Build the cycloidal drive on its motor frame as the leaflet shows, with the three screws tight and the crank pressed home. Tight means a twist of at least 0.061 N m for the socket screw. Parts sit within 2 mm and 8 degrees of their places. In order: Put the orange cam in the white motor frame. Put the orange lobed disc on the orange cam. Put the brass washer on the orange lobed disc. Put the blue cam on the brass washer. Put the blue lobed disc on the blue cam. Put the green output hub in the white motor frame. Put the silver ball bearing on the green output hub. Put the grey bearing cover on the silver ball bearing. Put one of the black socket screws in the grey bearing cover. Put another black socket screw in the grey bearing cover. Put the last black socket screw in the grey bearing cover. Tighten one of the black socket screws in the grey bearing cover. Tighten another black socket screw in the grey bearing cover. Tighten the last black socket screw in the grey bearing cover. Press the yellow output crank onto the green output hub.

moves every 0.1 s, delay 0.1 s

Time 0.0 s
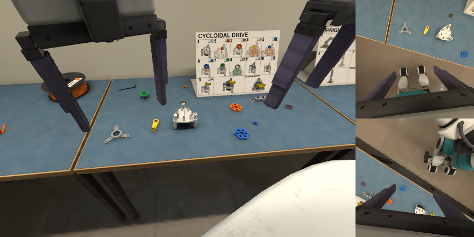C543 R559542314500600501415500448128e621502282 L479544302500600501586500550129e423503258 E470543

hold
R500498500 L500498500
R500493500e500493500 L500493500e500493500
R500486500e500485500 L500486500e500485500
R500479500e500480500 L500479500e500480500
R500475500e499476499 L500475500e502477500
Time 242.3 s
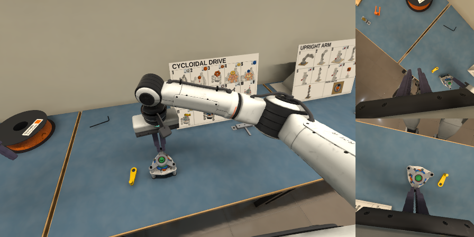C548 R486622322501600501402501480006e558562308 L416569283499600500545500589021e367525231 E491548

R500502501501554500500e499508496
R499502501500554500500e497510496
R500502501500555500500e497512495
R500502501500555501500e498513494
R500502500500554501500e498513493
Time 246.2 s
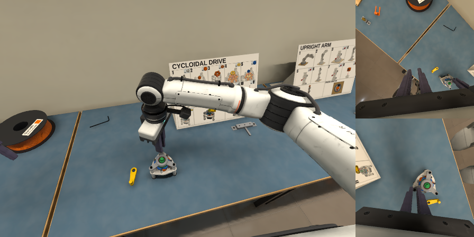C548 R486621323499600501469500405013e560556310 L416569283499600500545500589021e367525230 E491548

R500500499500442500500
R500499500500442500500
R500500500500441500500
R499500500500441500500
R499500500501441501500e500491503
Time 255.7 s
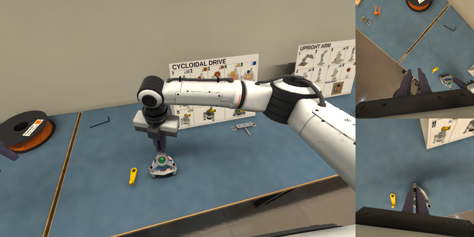C548 R485623323499600499599501483007e560552311 L416569283499600500545500589021e367526230 E491548

hold
R500500500500512500500
R500499500500533500500
R500499500500548500500
R499499500500553500500
R499499500499553500500e500504499
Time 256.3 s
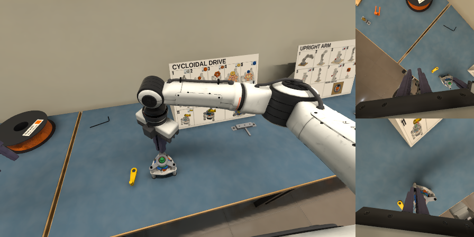C548 R485623323499600500583501444007e560554311 L416569283499600500545500589021e367526230 E491548

R499499500499553500500e500504500
R499499500500553500500e500506499
R500499500500553500500e500507498
R500499501500554500500e500506498
R500499501500554500500
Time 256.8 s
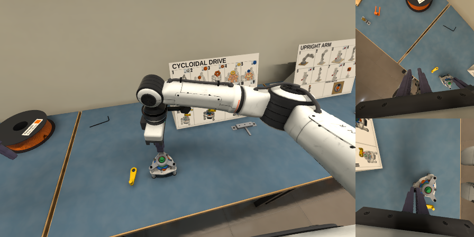C548 R486622323499600501488501401007e560556310 L416568283499600500545500589021e367525230 E491548

R500499501500553500500
R500499501500553500500
R501499501500553500500
R501499501500553500500
R501500501500554500500e499507497
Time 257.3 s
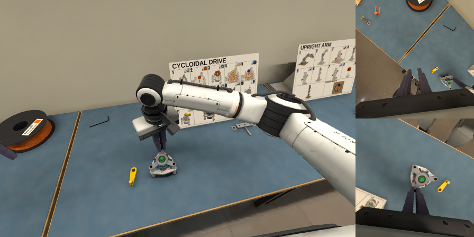C548 R486622323500600501410501457007e559561308 L416568283499600500545500589021e367525230 E491548

R500500500500498500500
hold
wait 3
R500500499500500500506
hold
hold
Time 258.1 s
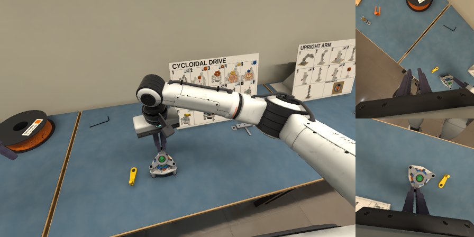C548 R486622323500600502407501464007e559562308 L416569283499600500545500589021e367525230 E491548

hold
R500499500
R500495500
R500488500
R500485501
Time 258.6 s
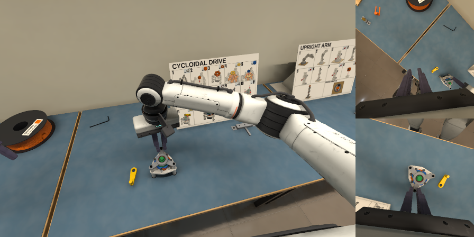C548 R486622323500600501407501464013e559561308 L416569283499600500545500589021e367525230 E491548

R500486502
R500491501
hold
hold
hold
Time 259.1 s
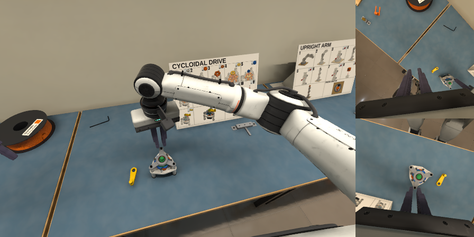C548 R486616323500600501407501464013e559559309 L416569283499600500545500589021e367525230 E491548

hold
R500498499500496500500
R499497497500490500500
R498498496500480500500
R498499496500469500500
R498500495500461500500
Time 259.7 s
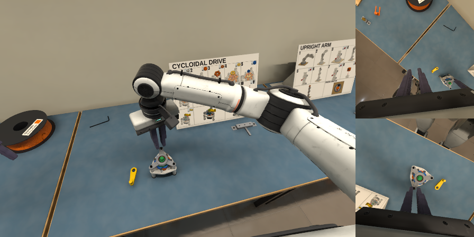C548 R486615322500600501417501444013e559558309 L416569283499600500545500589021e367525230 E491548

R498500494500457500500
R498501494500456500500
R497501494500455500500
R497500493500455500500
R497500493500456500500
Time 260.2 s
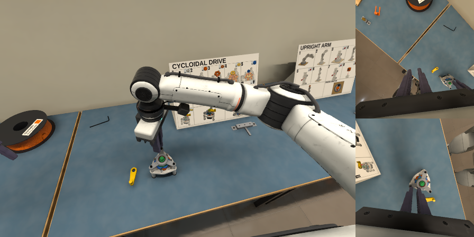C548 R484615319499600501484501401013e558556310 L416569283499600500545500589021e367525230 E491548

R497501493500456500500
R497501494500455500500
R497500494500455500500e498492502
R497499493500455500500e498491502
R498500493500456500500
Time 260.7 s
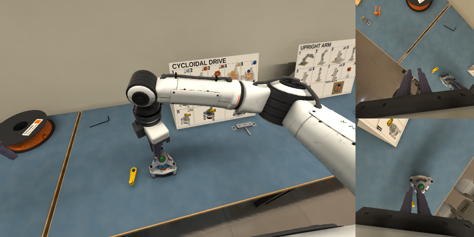C548 R482615316499600500563501422013e558553311 L416569283499600500545500589021e367525230 E491548

R498500493500456500500
R498501493500455500500
R498501494500455500500
R498500494500456500500
R497500493500456500500
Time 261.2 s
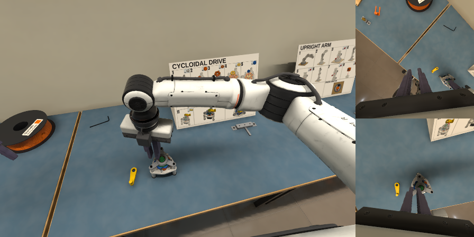C548 R481616312499600499600500495013e557551311 L416569283499600500545500589021e367525230 E491548

R497500493500455500500
R497500493500455500500
R497500492500456500500e497493501
R497500492500456500500
R497500493500456500500
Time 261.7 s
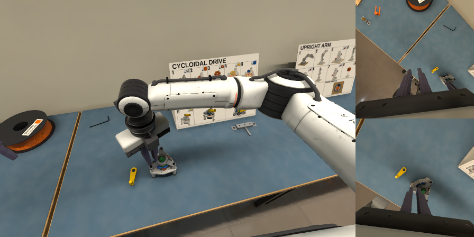C548 R479616307501600499570500571013e555548312 L416569283499600500545500589021e367525230 E491548

R498500494500459500500
R499501496500465500500
R499501498499473500500
R499503498499483500500
R499505498500492500500
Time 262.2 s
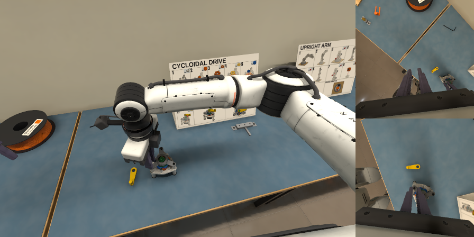C548 R478616305501600499517500599013e553547312 L416569283499600500545500589021e367525230 E491548

hold
R499501500
hold
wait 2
R500504500
R501509500
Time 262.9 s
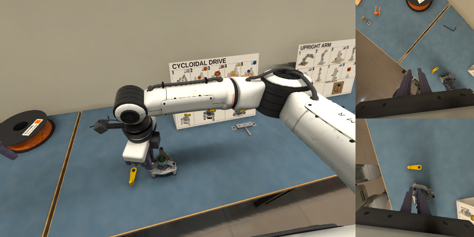C548 R478617305501600500510500600013e553547312 L416569283499600500545500589021e367525230 E491548

R501510500
R500508500
R500505500
hold
hold
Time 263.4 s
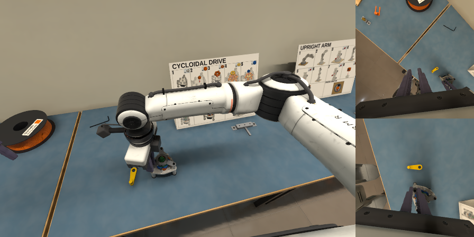C548 R478622304501600500510500600013e553549311 L416569283499600500545500589021e367525230 E491548

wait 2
R500500500500499500495
R500499501
R500499501500500500495
hold
R500500500500500500497
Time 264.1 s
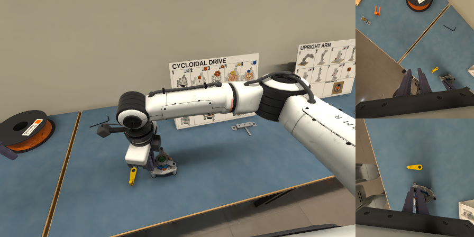C548 R478621305501600499509501600008e553549311 L416569283499600500545500589021e367525230 E491548

hold
hold
hold
hold
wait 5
R500500500500513500500
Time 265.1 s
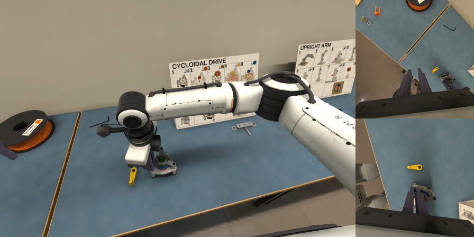C548 R478621305501600499509501600007e553549311 L416569283499600500545500589021e367525230 E491548

R500500500500535500500
R500500500500550500500e501503500
R500500500500554500500
R500500500500555500500
R500500500500555500500
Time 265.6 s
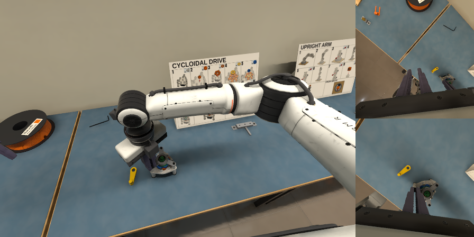C548 R478621305500600499574501567007e554550311 L416568283500600500545500589021e367525231 E491548

R500500500500555500500
R500500500500555500500
R500500500500555500500
R499500500500555500500
R499501500500555500500e499507498
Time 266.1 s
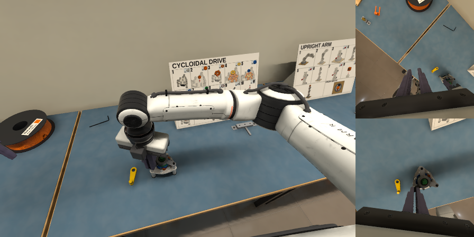C548 R478621306499600499598501480007e554555310 L416568283499600500545500589021e367525231 E491548

R499501500500555500500e500507498
R499501500500555500500e500509497
R499501500500555500500
R499501500500556500500
R499501500500556501500
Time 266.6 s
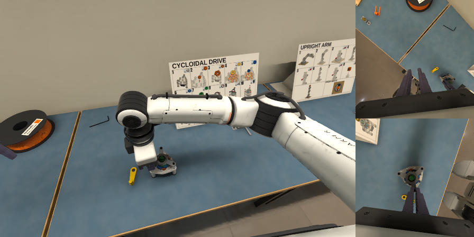C548 R479621306499600500522500403007e553560308 L416568283499600500545500589021e367525231 E491548

R499501500500555501500
R499501501500555500500
R499501501500555500500e499505497
R500501501500555500500e501499500
R500501501500555500500e500501500
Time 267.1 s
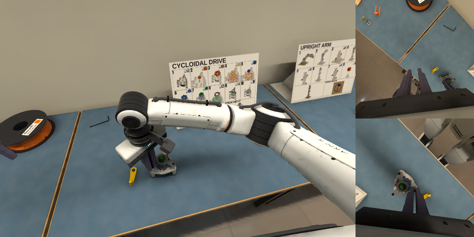C548 R479621305500600501435500424007e553566306 L416568283499600500545500589021e367525231 E491548

R500501501500555500500e500498501
R500501501500555500500e500501500
R500501501500555500500e500502499
R500501501500555500500e501500500
R501501501500555500500e501503498
